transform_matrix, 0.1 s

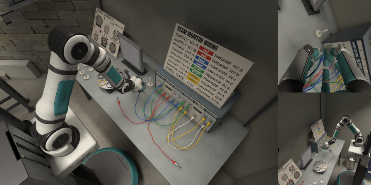R 608 93 178, 69 14 -71, 24 -97 4, 9, tips 0 -12 143, 8 -3 142, 6 8 142, -5 15 144, -12 -8 144. Base. Camera 186 -435 1064, 34 46 -82, 74 -67 -7
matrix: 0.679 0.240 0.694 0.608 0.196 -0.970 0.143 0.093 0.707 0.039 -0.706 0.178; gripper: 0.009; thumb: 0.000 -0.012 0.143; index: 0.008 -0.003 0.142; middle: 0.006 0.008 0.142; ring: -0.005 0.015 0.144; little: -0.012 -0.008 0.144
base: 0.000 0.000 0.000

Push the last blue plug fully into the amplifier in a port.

matrix: 0.703 0.085 0.706 0.633 0.074 -0.996 0.046 0.078 0.707 0.020 -0.706 0.174; gripper: 0.000; thumb: 0.000 -0.009 0.141; index: 0.003 -0.001 0.139; middle: 0.004 0.004 0.139; ring: -0.002 0.004 0.139; little: -0.005 -0.001 0.139
